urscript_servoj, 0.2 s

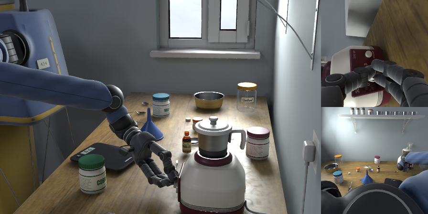R joints 104 63 -120 112 -49 -65 -27, 880 -553 66, 77 -49 -40, -36 18 -91, 0, tips 0 -9 175, 15 3 175, -15 11 178. Torso joints 506. Base. Camera 1186 -1564 618, -30 91 -30, 95 30 -2
servoj([1.8158, 1.0937, -2.1012, 1.9547, -0.8538, -1.1377, -0.4667])
rq_move(255)
set_thumb([0.000, -0.009, 0.175])
set_index([0.015, 0.003, 0.175])
set_middle([-0.015, 0.011, 0.178])
set_torso([0.506])
set_base([0.000, 0.000, 0.0000])

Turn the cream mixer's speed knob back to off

servoj([1.7941, 1.0541, -2.1277, 1.9442, -0.8667, -1.2554, -0.4968])
rq_move(254)
set_thumb([0.000, -0.001, 0.171])
set_index([0.015, 0.001, 0.174])
set_middle([-0.015, 0.000, 0.173])
set_base([0.000, 0.000, -0.0001])
